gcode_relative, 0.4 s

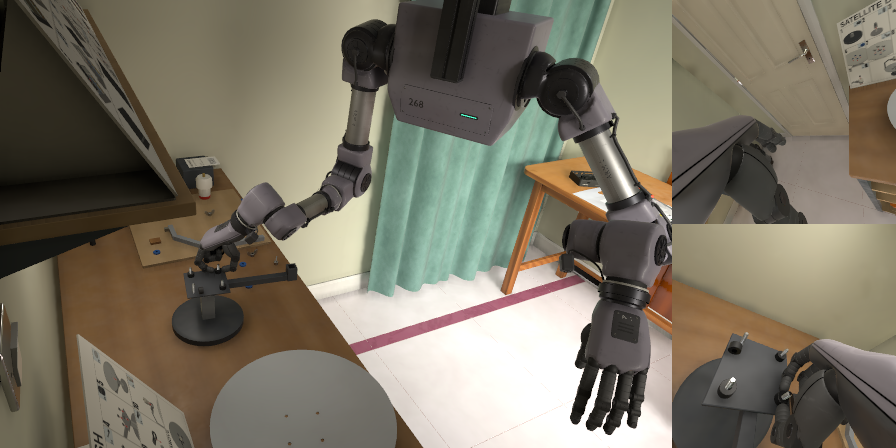R 400 -371 121, 0 0 -100, 50 -87 0, 6, tips 15 30 109, 22 59 110, 5 44 65, -12 42 58, -28 40 53. L 461 420 306, 0 0 -100, -98 -20 0, 96, tips 15 12 123, 26 -105 124, 5 -106 125, -16 -106 122, -40 -102 103. Base. Camera 1124 346 857, -75 -42 -50, -53 84 9

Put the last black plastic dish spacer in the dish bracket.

T1 G91 G1 X0.1 Y-0.1 Z1.1 A0.0 B0.0 C0.0 S15.4
T1 M100 (thumb) -0.2 -4.6 0.5
T1 M100 (index) 0.3 5.4 0.0
T1 M100 (middle) 0.0 -0.3 7.1
T1 M100 (ring) 0.0 -1.6 6.3
T1 M100 (little) -0.3 -0.8 5.0
